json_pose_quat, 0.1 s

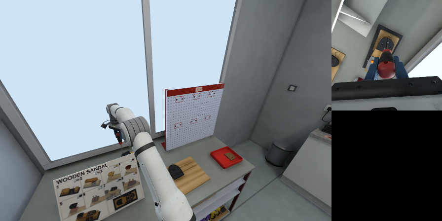R 740 148 317, 0 1 -100, 74 67 0, 31. Base. Camera 8 112 843, 82 -38 -43, -42 -91 0
{"arm": {"position": [0.740, 0.148, 0.317], "rotation": [0.002, -0.407, -0.914, -0.003], "gripper": 0.031}, "base": [0.000, 0.000, 0.000]}

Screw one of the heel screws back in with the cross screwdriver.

{"arm": {"position": [0.741, 0.151, 0.317], "rotation": [0.002, -0.407, -0.913, -0.004], "gripper": 0.022}}
